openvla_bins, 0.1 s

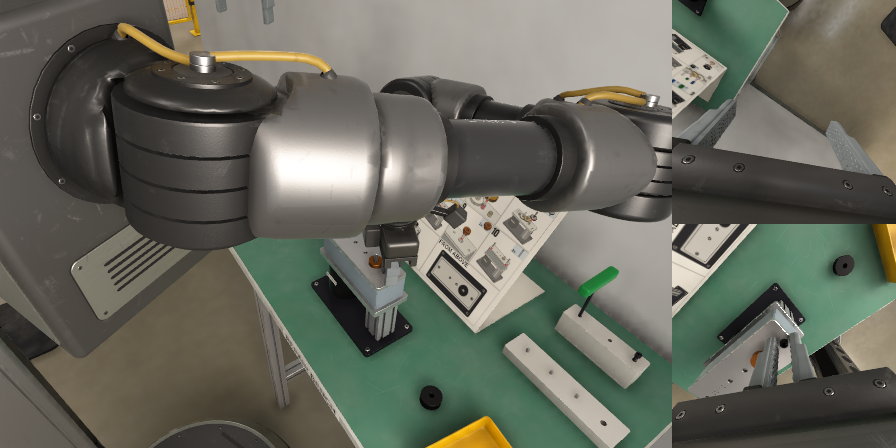R 87 79 737, 1 74 67, 10 67 -74, 16. L -177 -412 883, 0 73 68, -83 -37 41, 110. Base. Camera 1554, 0 -73 -68

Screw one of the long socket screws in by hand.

128 128 128 128 111 112 36 128 128 128 128 128 128 255 128 128 128
